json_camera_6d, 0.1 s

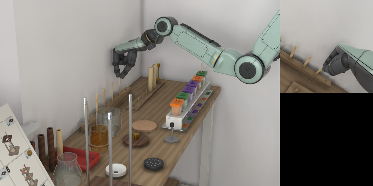R -73 -74 1786, -22 88 42, -91 -34 23, 0, tips 19 49 148, 22 65 150, 8 53 76, -14 50 68. Base. Camera 681, 1 -94 -35
{"arm": {"position": [-0.073, -0.074, 1.786], "rotation": [-0.350, 0.334, -0.875, -0.911, -0.341, 0.234], "gripper": 0.000, "thumb": [0.019, 0.049, 0.148], "index": [0.022, 0.065, 0.150], "middle": [0.008, 0.053, 0.076], "ring": [-0.014, 0.050, 0.068]}, "base": [0.000, 0.000, 0.000]}

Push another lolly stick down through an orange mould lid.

{"arm": {"position": [-0.073, -0.081, 1.783], "rotation": [-0.350, 0.334, -0.875, -0.911, -0.340, 0.234], "gripper": 0.000, "thumb": [0.022, 0.063, 0.143], "index": [0.024, 0.050, 0.145], "middle": [0.008, 0.053, 0.077], "ring": [-0.014, 0.051, 0.068]}, "base": [0.000, 0.000, 0.000]}
